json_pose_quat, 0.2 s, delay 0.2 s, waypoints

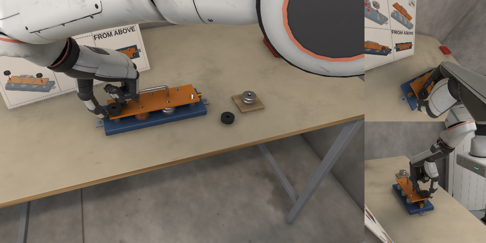R 642 343 73, 0 1 -100, 41 -91 -1, 23, tips 22 36 176, 22 98 178, 9 62 105, -14 57 94, -30 55 85. Camera 139 359 507, 65 -25 -72, -36 -93 0
{"arm": {"position": [0.642, 0.343, 0.073], "rotation": [0.004, -0.978, -0.210, -0.001], "gripper": 0.023, "thumb": [0.022, 0.036, 0.176], "index": [0.022, 0.098, 0.178], "middle": [0.009, 0.062, 0.105], "ring": [-0.014, 0.057, 0.094], "little": [-0.030, 0.055, 0.085]}}

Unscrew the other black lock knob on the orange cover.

{"arm": {"position": [0.642, 0.342, 0.072], "rotation": [0.004, -0.977, -0.212, 0.000], "gripper": 0.019, "thumb": [0.022, 0.038, 0.177], "index": [0.022, 0.093, 0.178], "middle": [0.009, 0.062, 0.104], "ring": [-0.014, 0.058, 0.092], "little": [-0.030, 0.056, 0.085]}}
